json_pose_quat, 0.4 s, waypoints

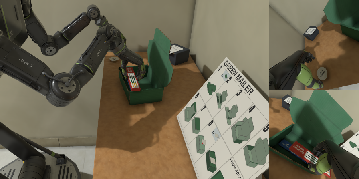R 539 5 907, -1 0 -100, 99 12 -1, 30, tips 15 21 124, 21 67 125, 4 67 125, -13 66 121, -28 63 109. L 475 385 887, 0 0 -100, -99 -14 0, 82, tips 15 2 124, 21 -95 126, 4 -95 125, -12 -95 121, -28 -95 107. Base. Camera 440 -937 1422, 10 85 -52, 99 -10 2
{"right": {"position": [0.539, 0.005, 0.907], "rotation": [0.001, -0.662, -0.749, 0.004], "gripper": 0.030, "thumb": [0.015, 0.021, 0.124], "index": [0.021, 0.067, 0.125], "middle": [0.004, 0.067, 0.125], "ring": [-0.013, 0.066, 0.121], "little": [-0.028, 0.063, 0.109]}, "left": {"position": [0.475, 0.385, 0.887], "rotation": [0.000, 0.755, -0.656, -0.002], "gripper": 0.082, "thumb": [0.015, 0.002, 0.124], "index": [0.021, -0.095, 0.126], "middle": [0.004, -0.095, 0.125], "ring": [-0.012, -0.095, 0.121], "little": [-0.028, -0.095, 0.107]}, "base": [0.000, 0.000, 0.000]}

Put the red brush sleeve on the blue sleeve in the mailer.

{"right": {"position": [0.555, 0.064, 0.907], "rotation": [0.000, -0.659, -0.752, 0.000], "gripper": 0.015, "thumb": [0.016, 0.043, 0.118], "index": [0.020, 0.055, 0.122], "middle": [0.004, 0.061, 0.123], "ring": [-0.013, 0.063, 0.121]}, "left": {"gripper": 0.081, "little": [-0.028, -0.097, 0.106]}}
